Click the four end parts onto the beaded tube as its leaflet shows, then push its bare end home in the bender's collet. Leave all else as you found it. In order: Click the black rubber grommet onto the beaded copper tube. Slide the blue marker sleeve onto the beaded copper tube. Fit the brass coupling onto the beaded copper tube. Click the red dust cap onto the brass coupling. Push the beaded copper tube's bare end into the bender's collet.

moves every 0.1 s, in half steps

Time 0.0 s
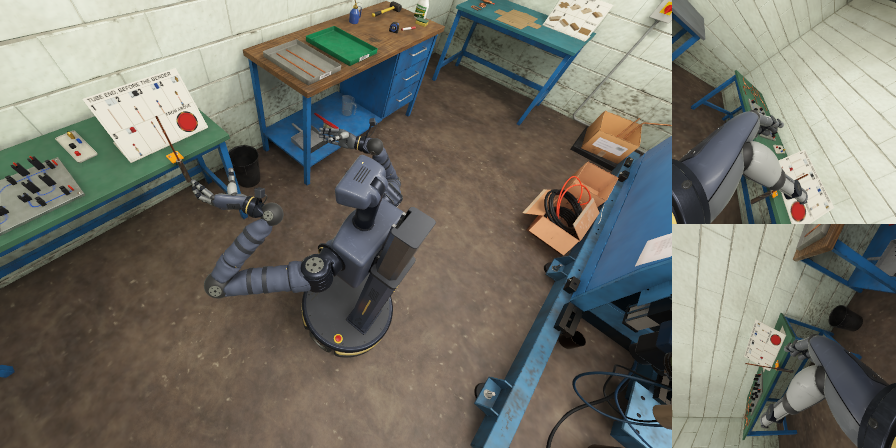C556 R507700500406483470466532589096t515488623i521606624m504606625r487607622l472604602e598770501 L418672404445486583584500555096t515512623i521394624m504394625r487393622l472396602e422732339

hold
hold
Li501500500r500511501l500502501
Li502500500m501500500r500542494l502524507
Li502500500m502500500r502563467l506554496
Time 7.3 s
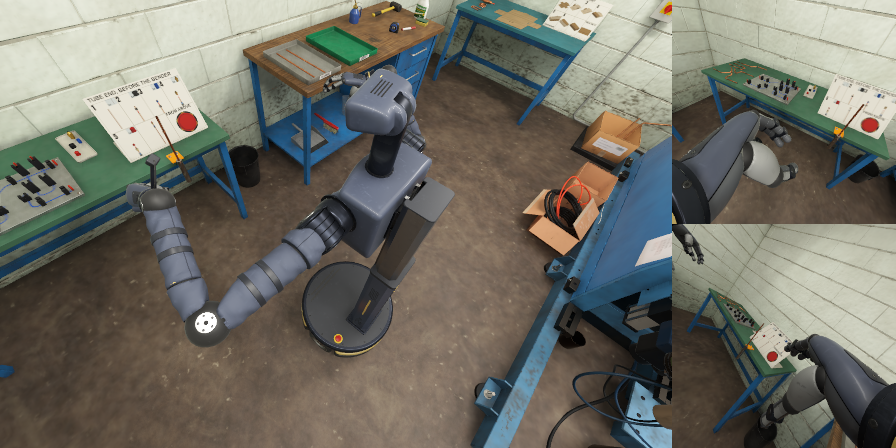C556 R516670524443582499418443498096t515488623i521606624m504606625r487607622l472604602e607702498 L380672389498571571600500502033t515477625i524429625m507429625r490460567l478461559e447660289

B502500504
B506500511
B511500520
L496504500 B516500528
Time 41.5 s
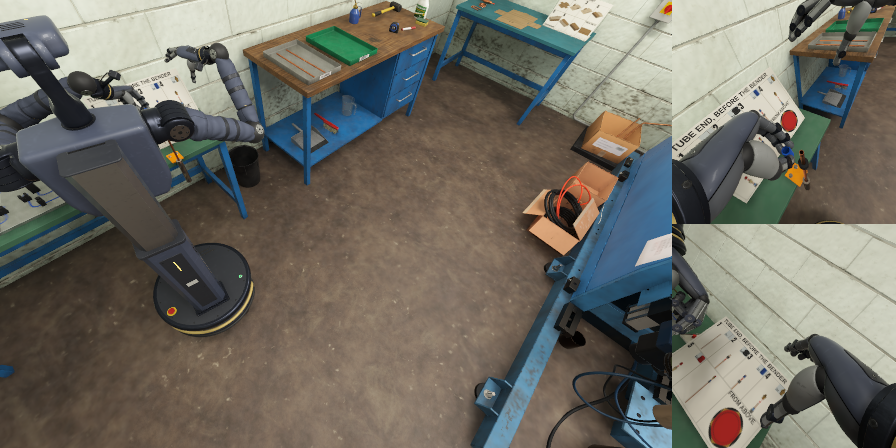C556 R350670552445582516421443523096t515488623i521606624m504606625r487607622l472604602e429702500 L322688506541591506515500401007t515464624i524442626m506442626r490457556l478458551e234674451

hold
hold
L514502501507500510500
L528504504513500519500
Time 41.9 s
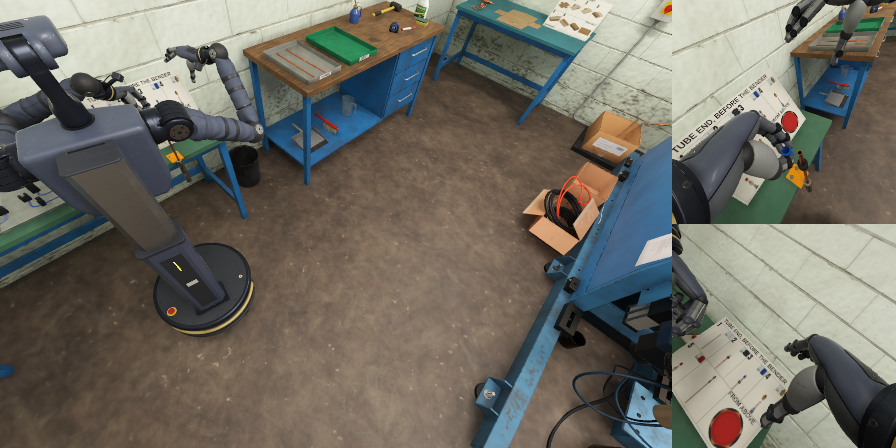C556 R349669552445582516421443523096t515488623i521606624m504606625r487607622l472604602e429702500 L323689506537592509515504401007t515464624i524442626m506442626r490457556l478458551e235673452

L534506504515500521500
L530508504513500519500
L518512501509500511500
L504516500
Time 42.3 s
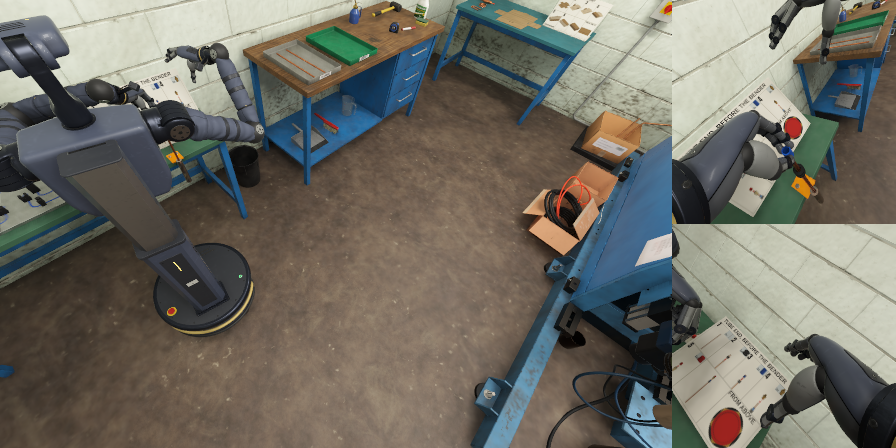C556 R350670552445582516421443523096t515488623i521606624m504606625r487607622l472604602e429702500 L328691507526595517514514402007t515464624i524442626m506442626r490457556l478458551e242670458

L498516498
L498514500500500500500t502489497i498508497m500506497
L502514500
L502514500
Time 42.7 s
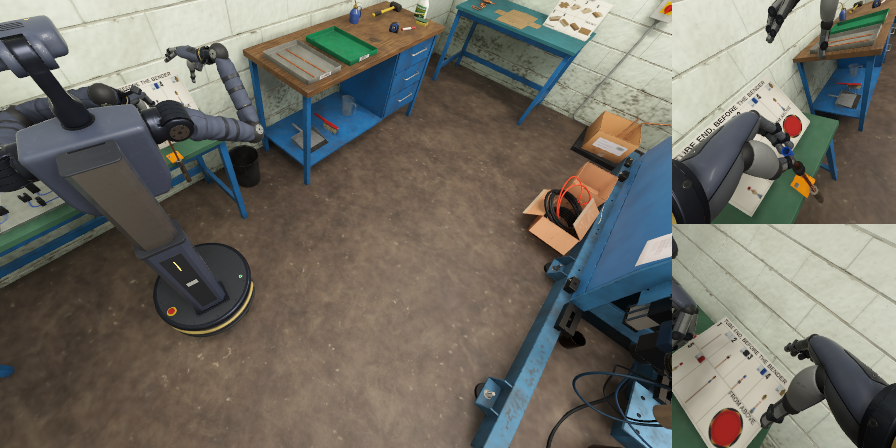C556 R349669552445582516421443523096t515488623i521606624m504606625r487607622l472604602e429702500 L328694507526595517514514402007t515464624i524443625m506442625r490457556l478458551e242672457

hold
hold
hold
L500512500t503479491i498512495m500510495r500500501l501500501e496498498
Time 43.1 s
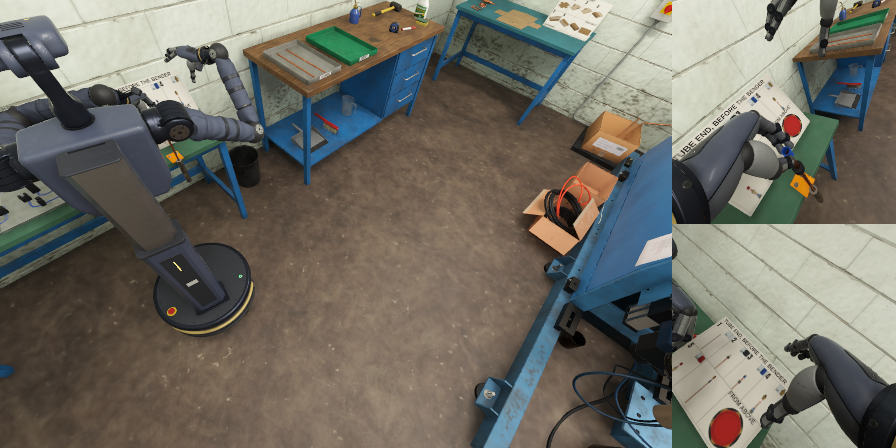C556 R349669552445582516421443523096t515488623i521606624m504606625r487607622l472604602e429702500 L328695507527595517514514402007t515464624i524443625m506442625r490457556l478458551e242673457

L500524500t505467484i496518492m499516492
L500538498t506464481i496520491m499518490
L500546498
L498542500r500500499
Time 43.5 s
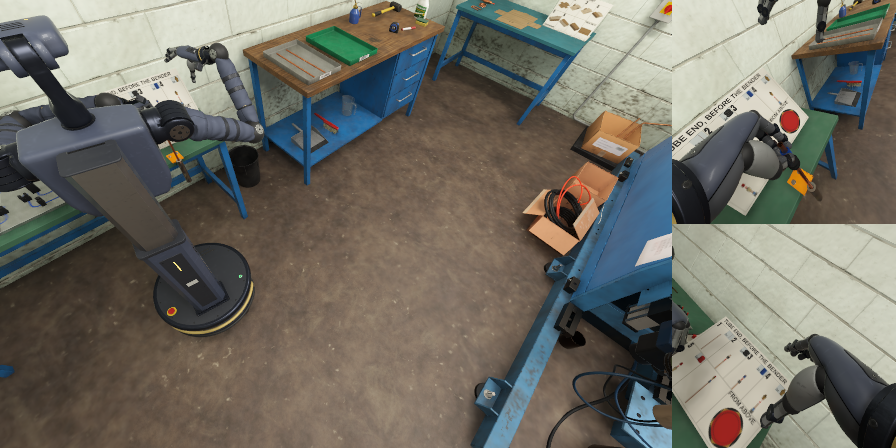C556 R349669552445582516421443523096t515488623i521606624m504606625r487607622l472604602e429702500 L328703507526595517514514402003t517462623i520441626m501447623r490457557l478458552e241676456

L498532500t504467482i500523489l500500499
L500524500t501467483i500524489m504512493
L500518500
L500516500t497467483
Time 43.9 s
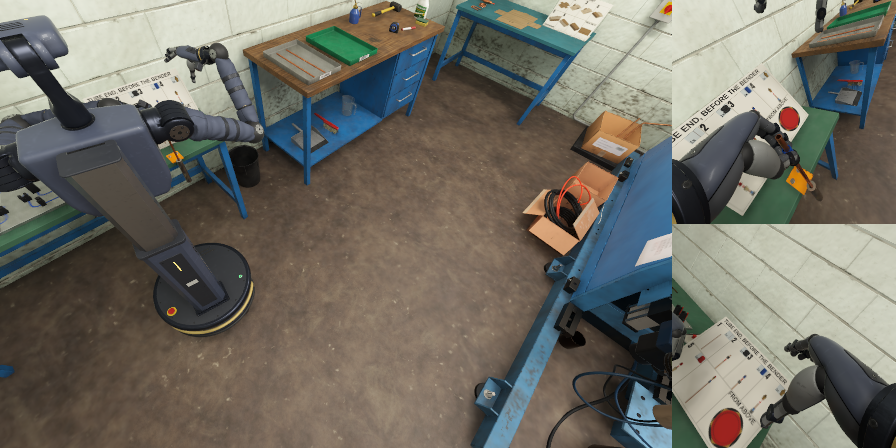C556 R349669551445582516421443523096t515488623i521606624m504606625r487607622l472604602e429702500 L328707507526595518514514402002t523462623i521440626m505448623r490457556l478458551e241679455

L502518498t494467482i498525488m501510494
L504518500t492467482m500509495
L504522500
Lt490466482i495524489m499508497
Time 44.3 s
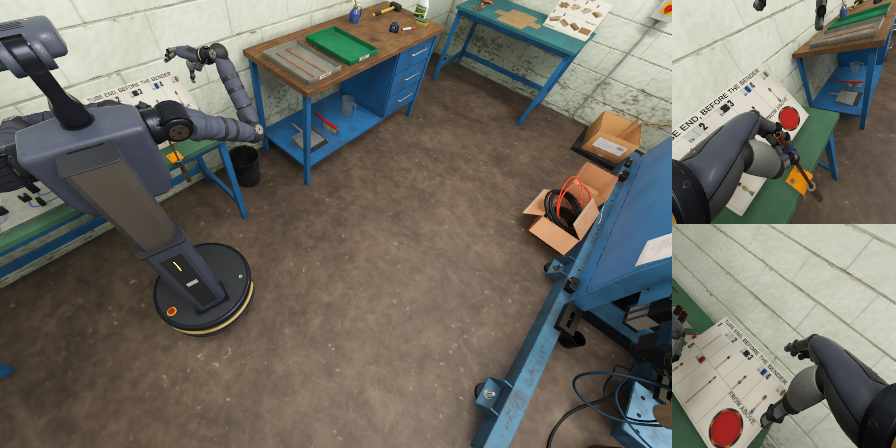C556 R349669551445582516421443523096t515488623i521606624m504606625r487607622l472604602e428702500 L327708507526595519515515402002t524461623i525441626m505448622r490457556l478458551e241680454

L504520500t497466481i495521491m500512494
hold
hold
Lt495470483i501524489m501508496
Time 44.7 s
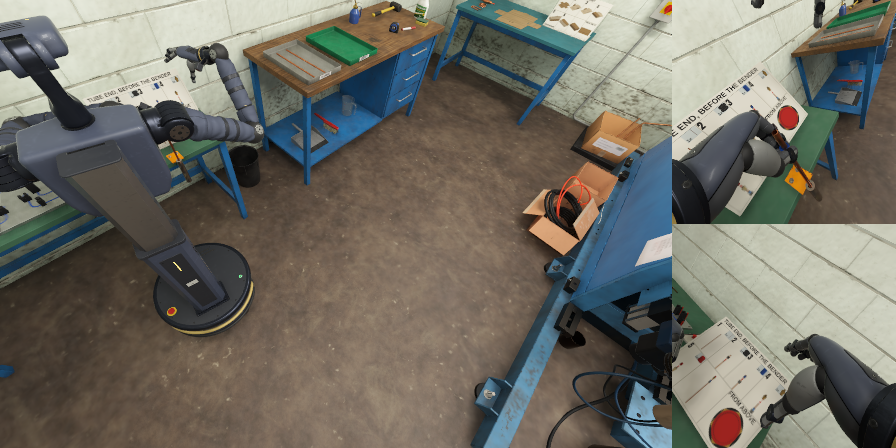C556 R350670552445582516421443523096t515488623i521606624m504606625r487607622l472604602e429702500 L328709507526595518514515402000t527455621i517438626m505455619r490457556l478458551e241681454

Lt493474486i502527488m501502500
Lt491475487i503524491
L502500498t488482492i499518493m500497503
L502488500t489489496i494510496m500497503
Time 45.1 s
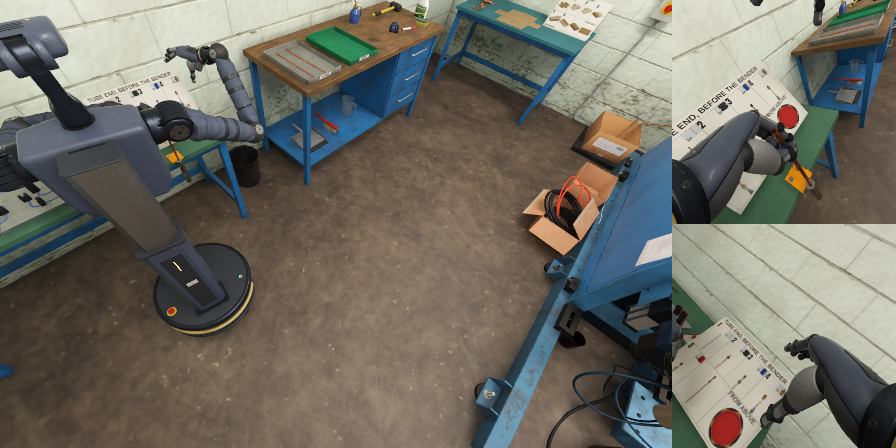C556 R350669552445582516421443523096t515488623i521606624m504606625r487607622l472604602e429702500 L328710507526595517514514402000t528452620i527444625m505455618r490457556l478458551e241681454

L502484502t489494499i494506498m500496504
L500486502t489499501i496508498m501494505
L500488500t489499500m501493505
L500490500t489500500i497508498
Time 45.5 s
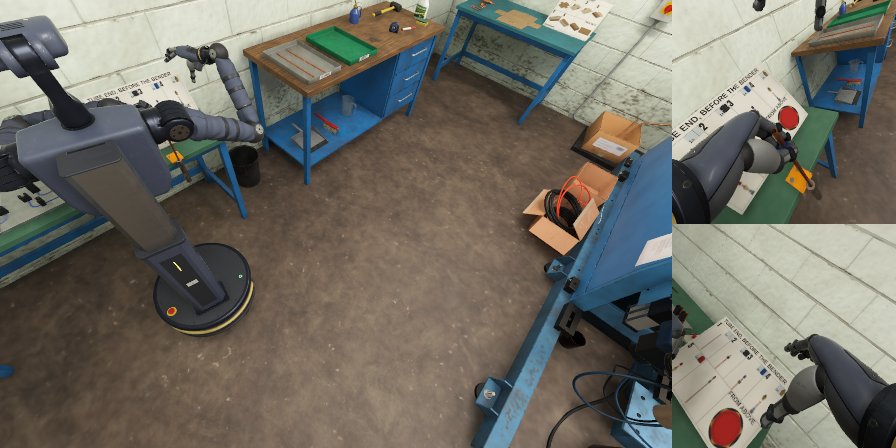C556 R349669552445582516421443523096t515488623i521606624m504606625r487607622l472604602e429702500 L328707507526595517514513402000t528454622i526441627m505456619r490457556l478458551e241680455

L502494500t488500500m501492505
Lt488502501i497508498l500500501
Lt488501500r500500501
Lm501491505l501501501
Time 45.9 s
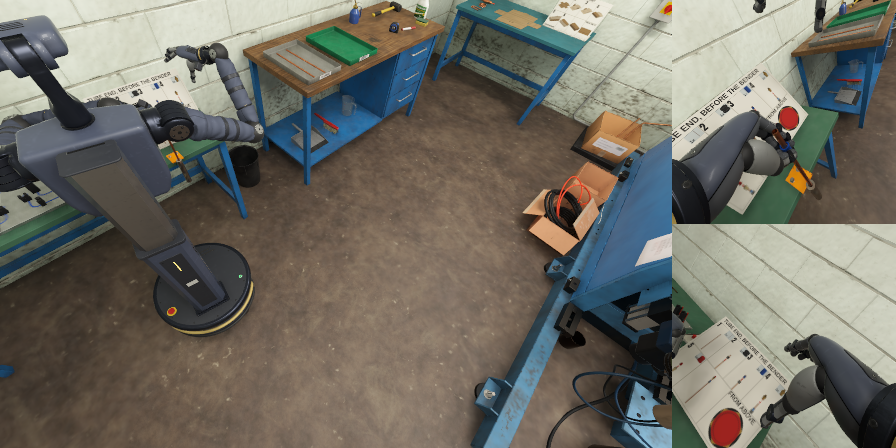C556 R349669552445582516421443523096t515488623i521606624m504606625r487607622l472604602e429702500 L328707507526595517514513402000t522459624i526439627m505455620r490457556l478458551e241679455

Lt494497499i497509497m501491505r500501502l501501501
Lt497497499i498508497m501493504
L502502502t499499500i499503499m500497502r499500500
L502506502t500501500i500499500m500499500r500499499l499499499e498496500
L502508502t500502500i500498500m500498500
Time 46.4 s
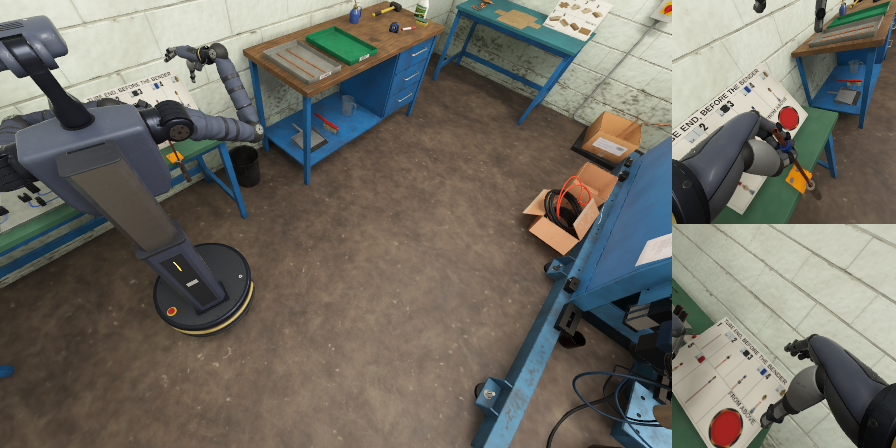C556 R349669551445582516421443523096t515488623i521606624m504606625r487607622l472604602e429702500 L328707507527595517514514402000t522459624i526438627m505456620r490457557l478459552e241679455

L502506502t499503500i499497500m500496501
L502488502t499505500i499496500m500494502
L502462500t496513501i499491499m500482505r500501502l500500501
L502428500t495517501i498491498m501473505r500503504l501502505
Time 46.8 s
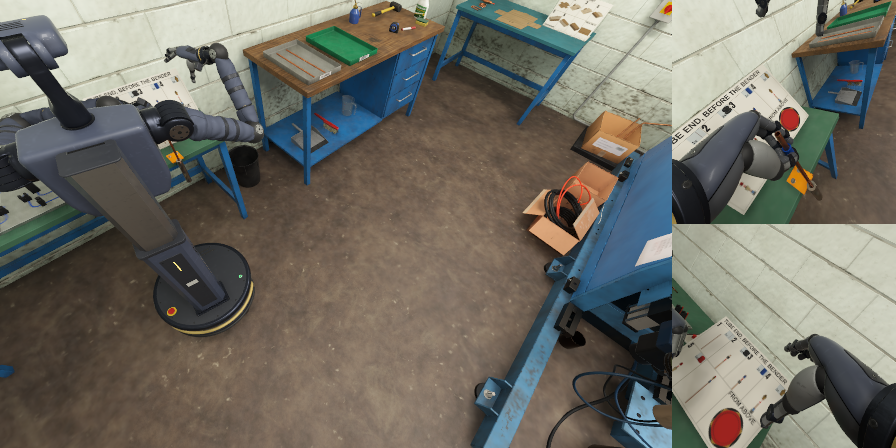C556 R349670552445582516421443523096t515488623i521606624m504606625r487607622l472604602e428702500 L328704507526595517515513402009t521466624i525433627m505450620r490457557l477458552e241677455

L502402502t495511501i499495499m502470505r500503504l501501503e505442518
L488396503i499499499m501485502r500502504l501502505e497436510
L468400504t498501500i500501500m500499501l501501504e482440497
L437424510500494498500i500501500m500505501r500500502l501501503e461464479
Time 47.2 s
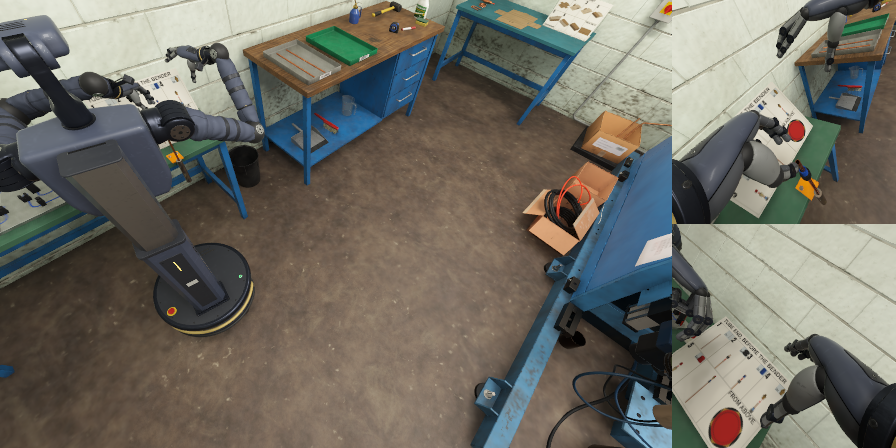C556 R350670552445582516421443523096t515488623i521606624m504606625r487607622l472604602e429702500 L325682508526595517514514402036t516477625i524428625m506424625r491461563l479461558e240665457

L409456514498488496500i500501500m500505500r500500502l500500502
L395480517498486494500
L391496519498486496500r500500502l500500501
L391502519498488496500
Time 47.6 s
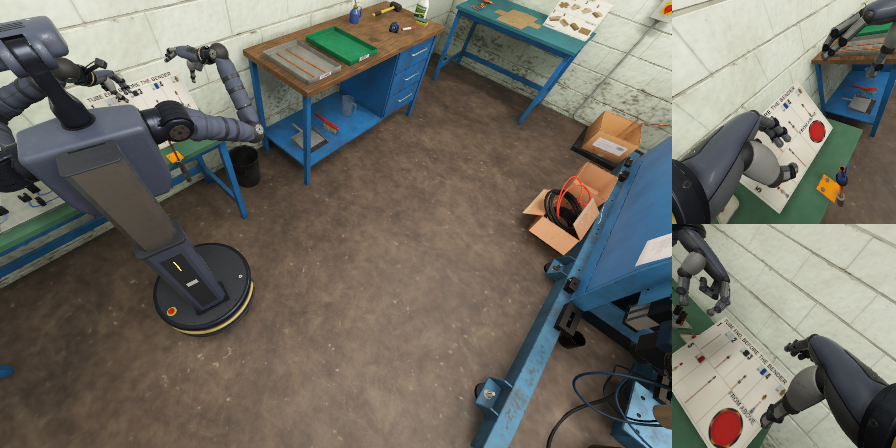C556 R349669552445582516421443523096t515488623i521606624m504606625r487607622l472604602e429702500 L304676511528594518524512404033t516477625i524429625m506429625r491461565l478461559e227665447

L393504519500488496500r500499501
L393504519500488496500
L391504517498488496500e460506444
L391504517498488496500e464504446
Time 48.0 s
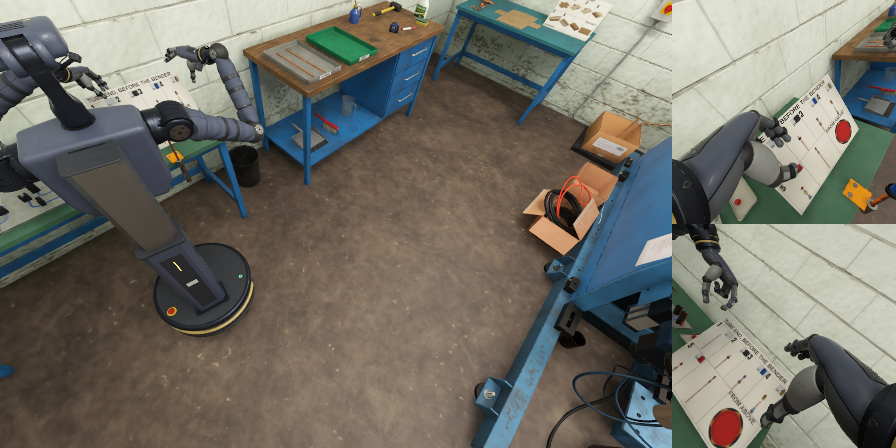C556 R349670552445582516421443523096t515488623i521606624m504606625r487607622l472604602e429702500 L280677515529594520533509406033t516477625i524429625m506429625r491460566l479461560e217668434

L391502519500486496500e469506448
L393502519500486496500e473504452
L393504519500488496500
L393510519498488496500
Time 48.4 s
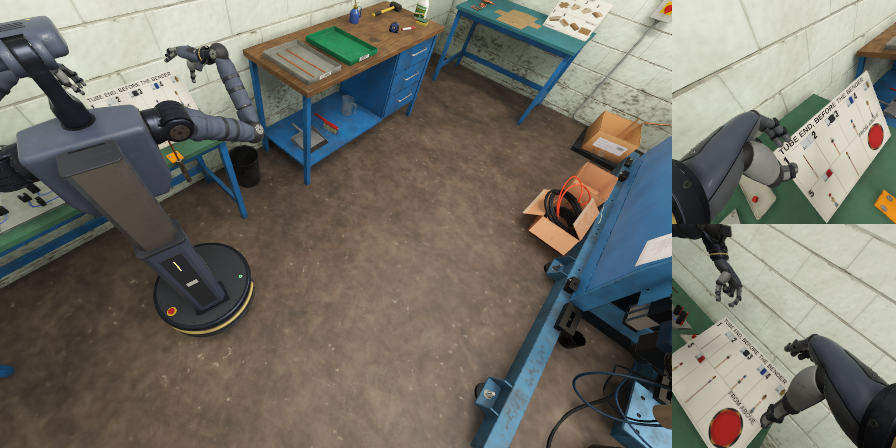C556 R349669552445582516421443523096t515488623i521606624m504606625r487607622l472604602e429702500 L257678519530593522542508409033t516477625i524429625m506429625r491460566l479461560e212669424

L393514519498486496500
L399528517500488496500
L403542516500488496500
L411558514500490498500
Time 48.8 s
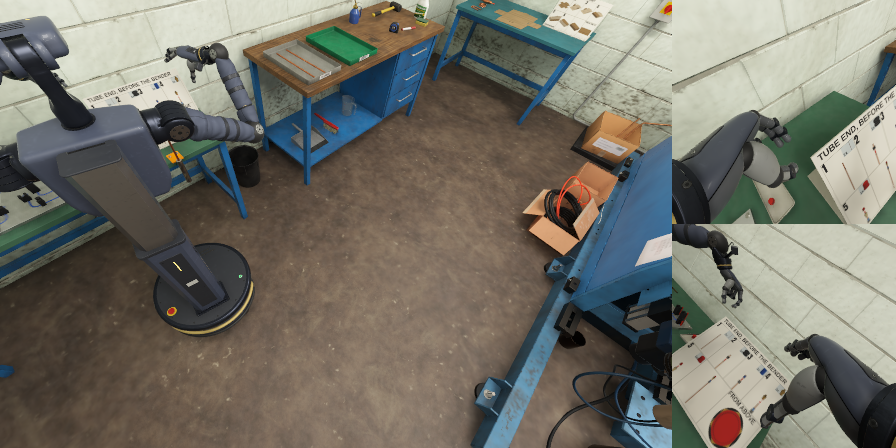C556 R349669552445582516421443523096t515488623i521606624m504606625r487607622l472604602e429702500 L234684523532592523550505414033t516477625i524429625m506429625r491460566l479461560e210672418

L417568513500490498500
L423576513500490498500
L427580513500490498500
L429582513500492498500e504522494
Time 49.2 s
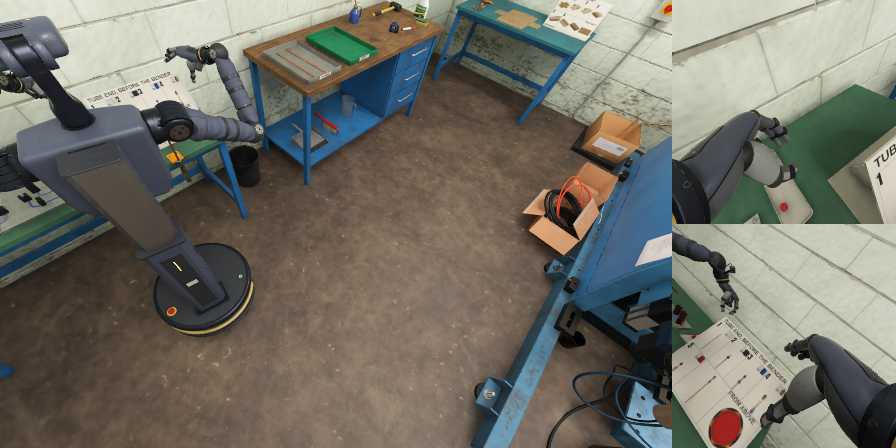C556 R349669552445582516421443523096t515488623i521606624m504606625r487607622l472604602e429702500 L217700526532592525556503417033t516477625i524429625m506429625r491460566l479461560e210678415

L429580513500492498500
L427580511500490498500
L429582513500490498500
L429580513500492498500
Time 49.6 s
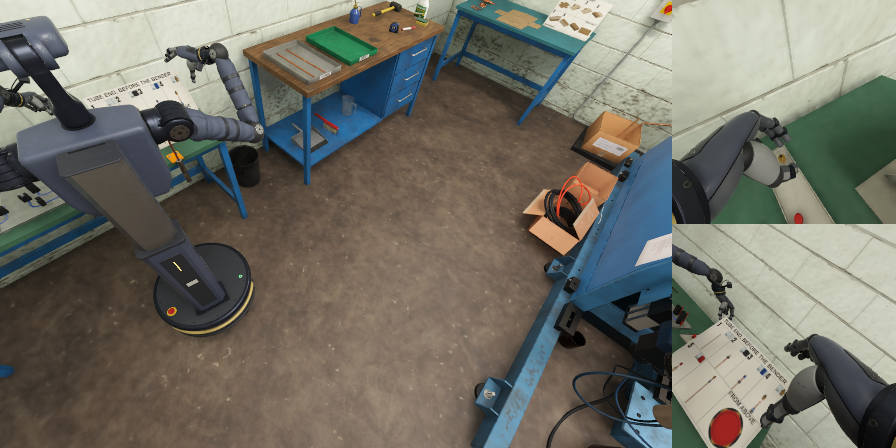C556 R349669552445582516421443523096t515488623i521606624m504606625r487607622l472604602e429702500 L201718528532591526561501421033t516477625i524429625m506429625r491460566l479461560e212683417

L429580513500492498500
L441586510500492498500
L456594509500494500500
L474584506500496500500
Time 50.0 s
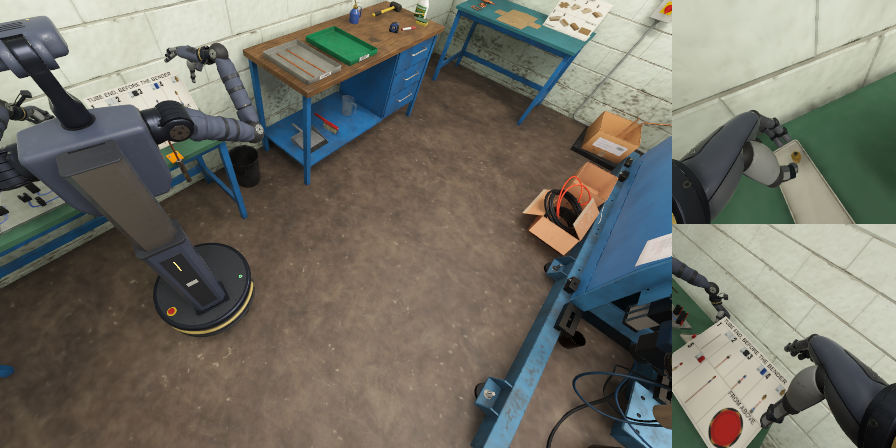C556 R349669552445582516421443523096t515488623i521606624m504606625r487607622l472604602e429702500 L188737531532591527565500424033t516477625i524429625m506429625r491460566l479461560e217689424

L492566503
L500536500
L502512500
L500500500
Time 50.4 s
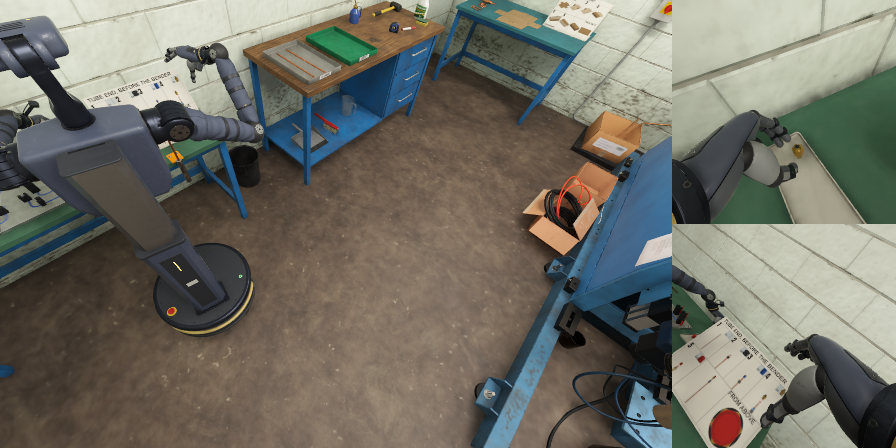C556 R349669552445582516421443523096t515488623i521606624m504606625r487607622l472604602e429702500 L187746531532591528565500424033t516477625i524429625m506429625r491460566l479461560e220692427

hold
Lt499499500i500502500m500501500
L503510508t500495499m500502499r499500499l500500499
L505522518t500499500m500501500r499500500l501500500
L508528524
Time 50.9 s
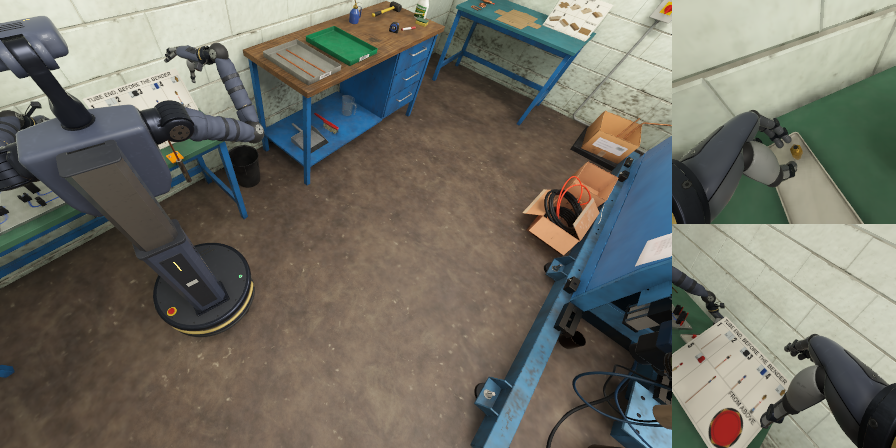C556 R349669551445582516421443523096t515488623i521606624m504606625r487607622l472604602e429702500 L188748533532591528565500424028t515474624i524431625m506431625r490460565l479461559e222692430

L505528522r500500501
L505526516
L505522508
L502512504
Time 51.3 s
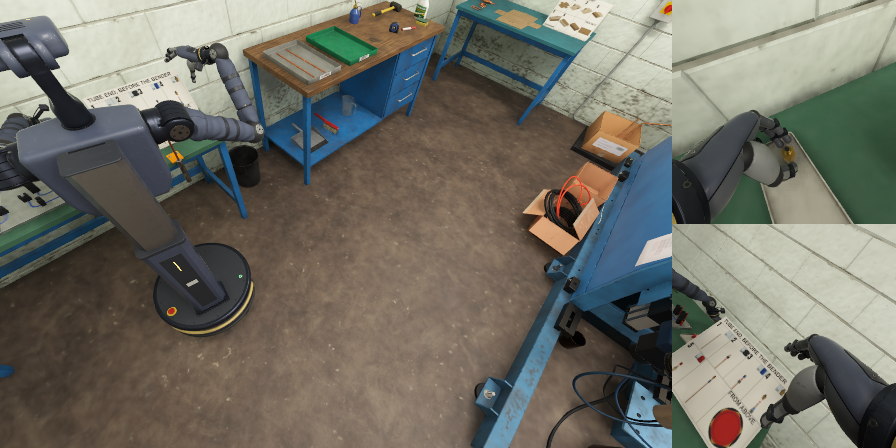C556 R350670552445582516421443523096t515488623i521606624m504606625r487607622l472604602e429702500 L189754536532591528565500424030t515476624i524431625m506430625r490460566l479461560e228692437

L502504500
hold
hold
Lt500497500i500503500m500502500
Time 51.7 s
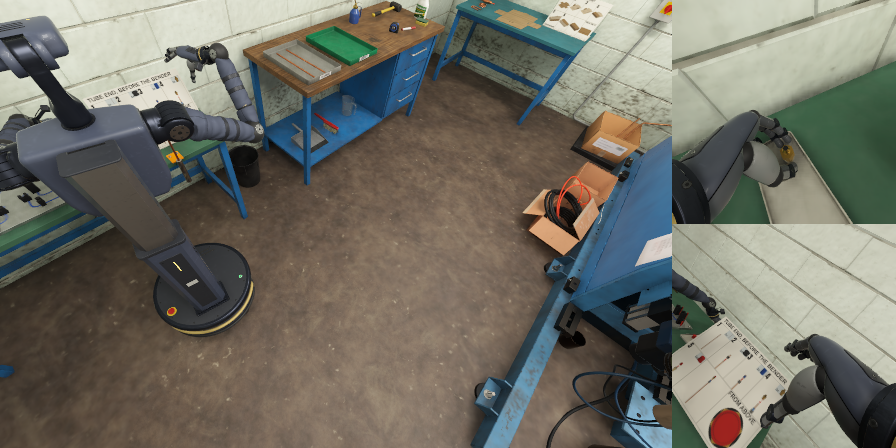C556 R349669552445582516421443523096t515488623i521606624m504606625r487607622l472604602e429702500 L189754536532591528565500424030t515476624i524431625m506430625r490460566l479461560e228692437

Lt500495500i500505500m500505500
Lt500495500i500505500
Lt500495500i500505500m500505500
L500500500t500496500i500506500m500505500
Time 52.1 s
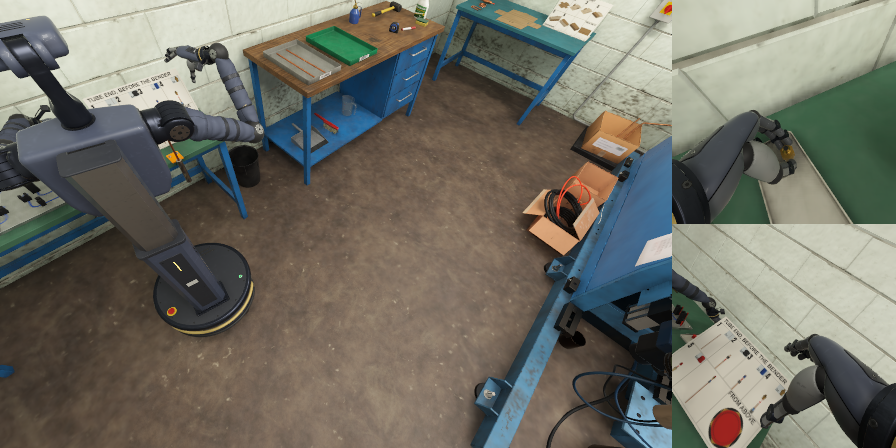C556 R349669552445582516421443523096t515488623i521606624m504606625r487607622l472604602e429702500 L189754536532591528565500424020t515471625i524436626m506435625r490460566l479461560e228692437

Lt500500499i500501500m500501500
Lt500495498i499502499m500501499r500500499l500500499
Lt501489497i499504498m500503498r500500497l500500498
Lt501487497i499506498m500505498l500500497
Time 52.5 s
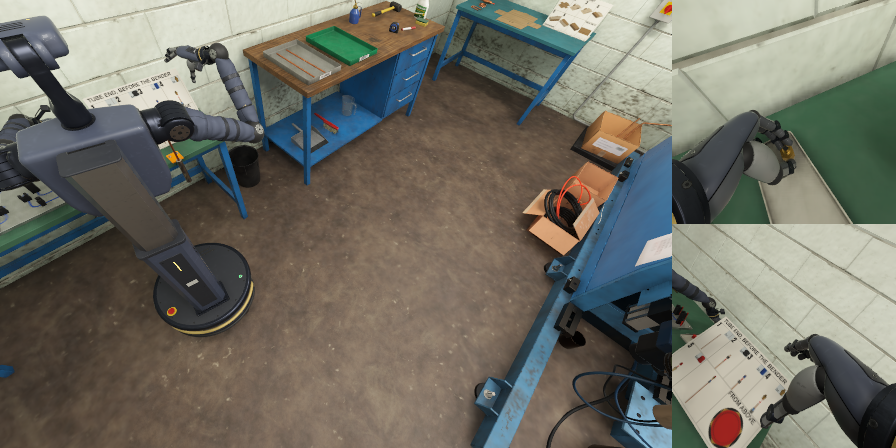C556 R349669552445582516421443523096t515488623i521606624m504606625r487607622l472604602e429702500 L189754536532591528565500424018t515470624i524437626m506436625r490460565l479461559e228692437

Lr500500497
Lr500500497l501499497
Li499507498r500500497
Lr500500497l501499498
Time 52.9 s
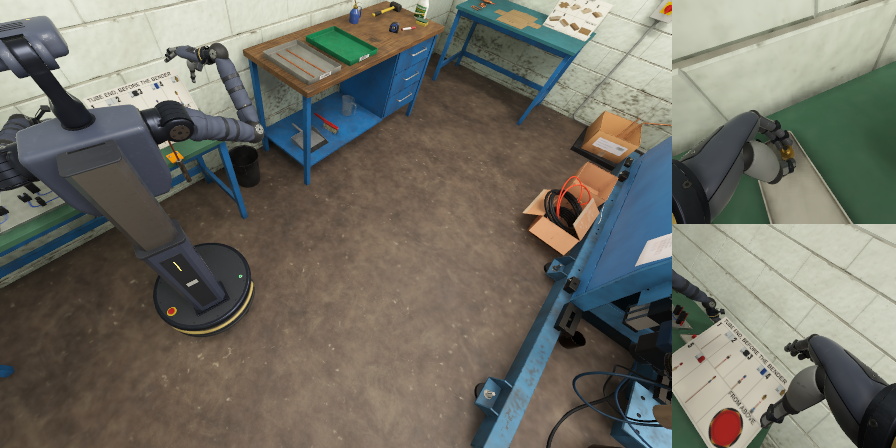C556 R349669552445582516421443523096t515488623i521606624m504606625r487607622l472604602e429702500 L189754536532591528565500424017t515469624i524437625m506436625r490460561l479460555e228692437

L500498500r500499497l500500498
L498480500
L498456500i499506498r500499498l500500498
L504426500e462478464
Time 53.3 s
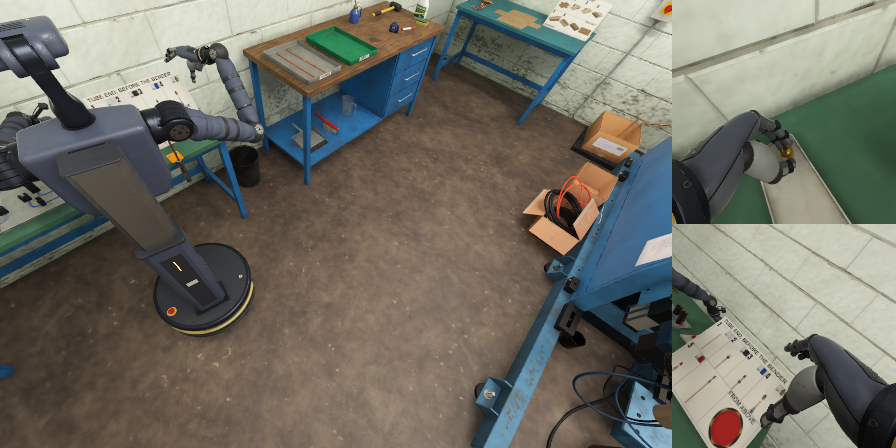C556 R349670552445582516421443523096t515488623i521606624m504606625r487607622l472604602e429702500 L189750536532591528565500424017t515469624i524437625m506436625r490459558l479460553e226691435

L512404497
L530398492500502500500r500499499l500499499
L551404487500506500500
L563410484
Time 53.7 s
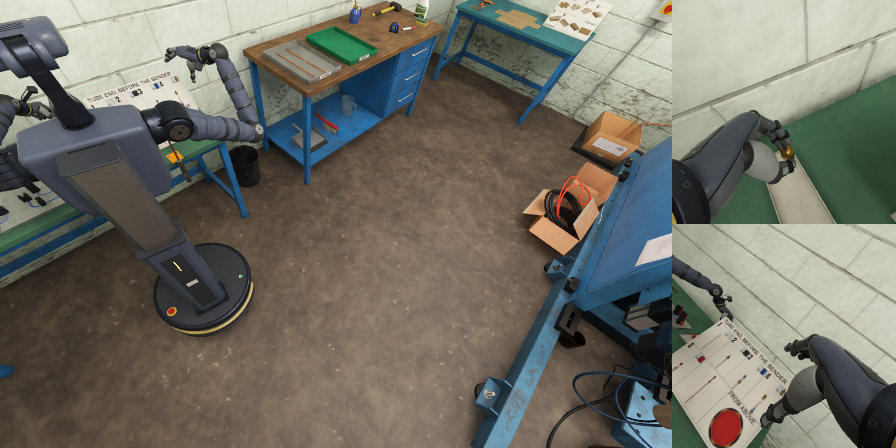C556 R349669552445582516421443523096t515488623i521606624m504606625r487607622l472604602e429702500 L195729535532591527564500423017t515469624i524437625m507436625r490458557l478459552e217686425

L567412484500506498500r499499499l500499499
L569414483500506498500
L569414483500506498500e481466483
L569412483500506498500e485466489
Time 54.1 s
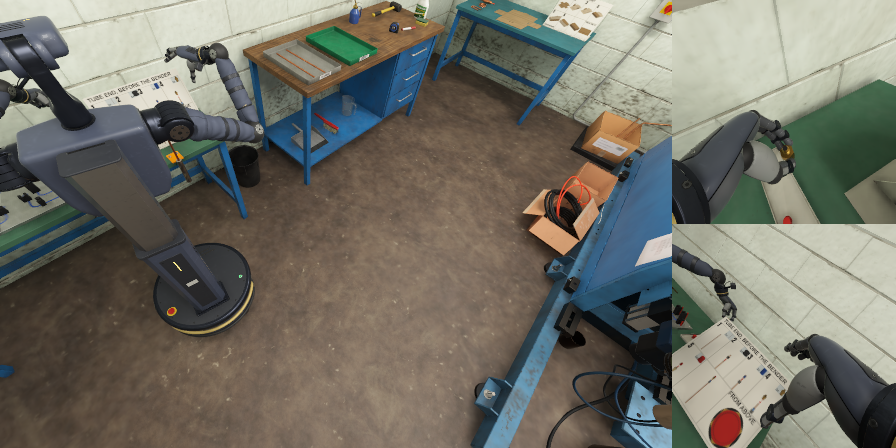C556 R349669552445582516421443523096t515488623i521606624m504606625r487607622l472604602e429702500 L210711531533591526562501421017t515469624i524437625m507436625r490457556l478458551e212680419

L569412483500508498500e490468497
L569414483500508500500
L571414483498506500500
L575420483498506498500
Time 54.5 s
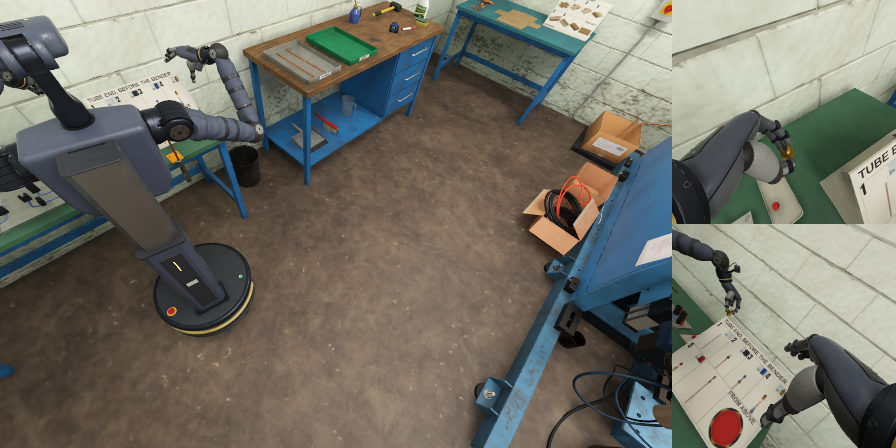C556 R349669552445582516421443523096t515488623i521606624m504606625r487607622l472604602e429702500 L225692527534591525558500419017t515469624i524437625m507436625r490457556l478458551e210674419

L583428483500506498500
L591444478500508500500
L599460476500510500500
L603476475500510500500
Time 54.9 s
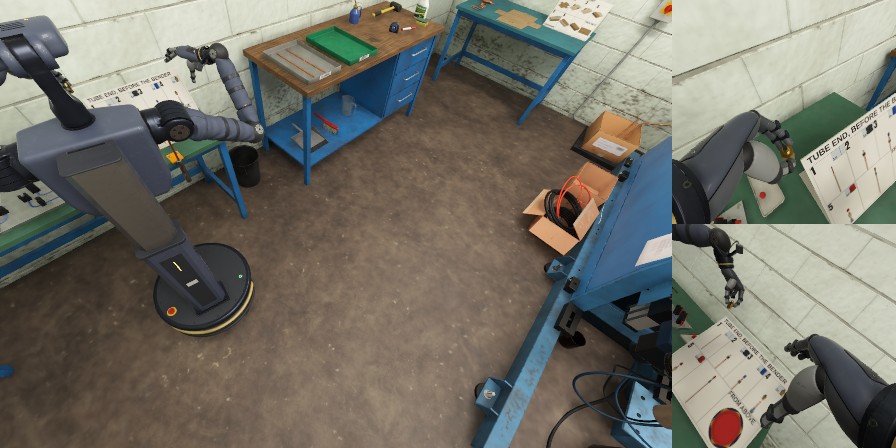C556 R349669552445582516421443523096t515488623i521606624m504606625r487607622l472604602e429702500 L244680523535591523554501416017t515469624i524437625m507436625r490457556l478458551e211669423

L607490475500510498500e512494525
L607498475498510498500e514492529
L607498475498510500500t503489497m499506498
L606498473500508500500
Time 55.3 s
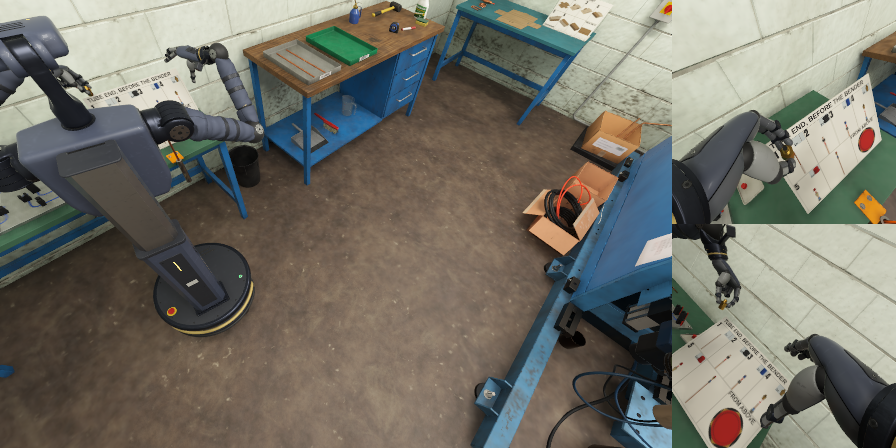C556 R349669552445582516421443523096t515488623i521606624m504606625r487607622l472604602e429702500 L268678517537591520548500412017t515469624i524437625m506437625r490457556l478458551e214668429

L608500473500508500500
L608500473500510500500
L607500475500510500500
L607502475498508498500t500488496m500504498e544490555
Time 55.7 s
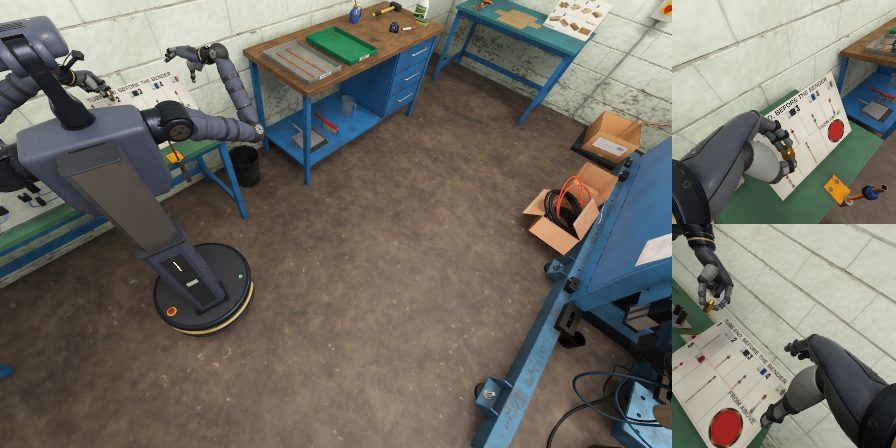C556 R349669552445582516421443523096t515488623i521606624m504606625r487607622l472604602e429702500 L291679512538591518542501409017t517470624i524437625m506438625r490457556l478458551e221668439

L606504473498508498500e548488555
L604516473500508500500
L601528475500508500500
L583532479500506500500
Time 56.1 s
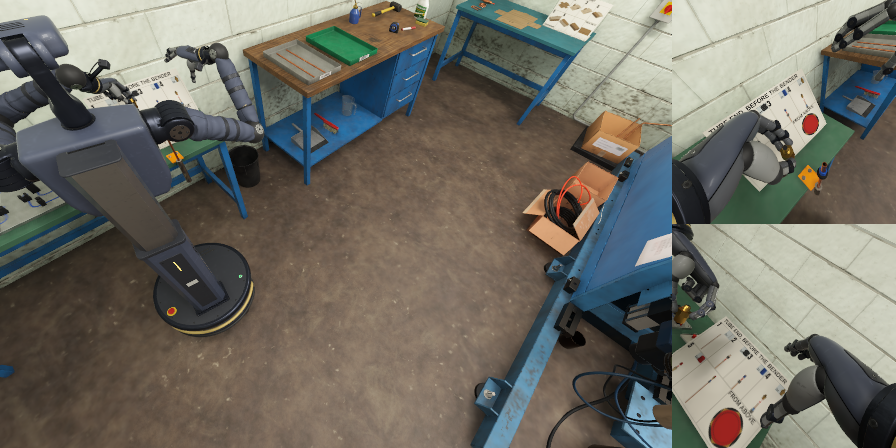C556 R350669552445582516421443523096t515488623i521606624m504606625r487607622l472604602e429702500 L314682506539591516537500407017t516469624i524437625m506437625r490457556l478458551e232667451

L559526484500504500500
L532516492
L510506495
hold
